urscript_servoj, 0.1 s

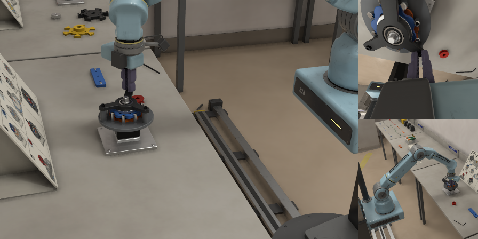R joints 4 48 4 83 -18 57 -46, 658 -22 116, 1 1 -100, 51 -86 0, 7. Torso joints 532. Base. Camera 921 1213 743, -26 -83 -49, -96 29 2
servoj([0.0772, 0.8294, 0.0625, 1.4504, -0.3126, 0.9981, -0.8098])
rq_move(230)
set_torso([0.532])
set_base([0.000, 0.000, 0.0000])

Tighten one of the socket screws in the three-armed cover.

servoj([0.0257, 0.8291, -0.0236, 1.4491, -0.2373, 1.0017, -0.5433])
rq_move(237)
set_base([0.000, 0.000, -0.0001])
